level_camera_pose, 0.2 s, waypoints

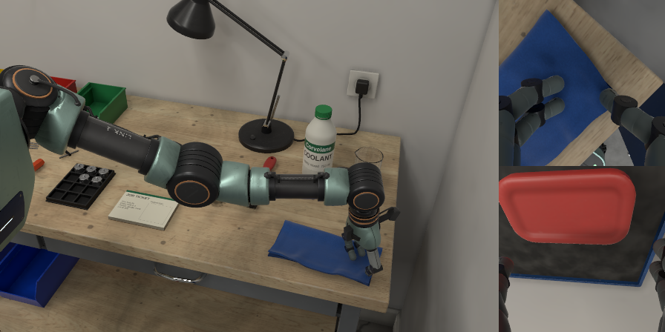R 56 674 141, 29 93 -23, 29 15 95, 126, tips 0 -75 146, 12 74 147, -12 74 147. L 257 840 763, 15 98 10, 36 4 -93, 33, tips 0 25 145, 12 -24 147, -12 -24 146. Camera 877, 1 61 80, 100 -1 0
R514669285529593477529515595126t500500500i500500500m500500500 L564710441515598510536504407033t500500500i500500500m500500500

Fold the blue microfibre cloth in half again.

L564710441515598510536504407032i500499500
